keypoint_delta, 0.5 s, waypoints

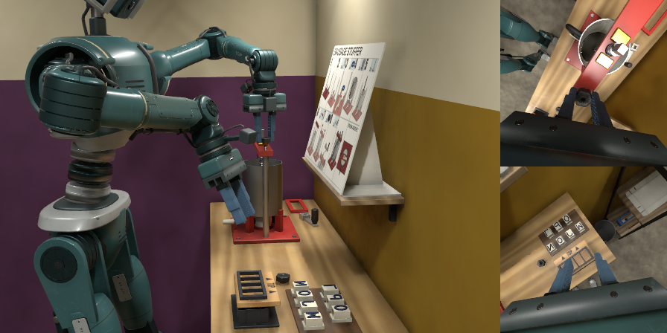R -16 300 1023, 40 91 -13, -32 0 -95, 40. L 38 227 1516, 0 100 0, 92 0 40, 27. Base. Camera 1326, 0 20 98, 100 1 0

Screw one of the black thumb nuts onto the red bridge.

R501500501499500499499500499 L501505501475501490523501511 B500500500
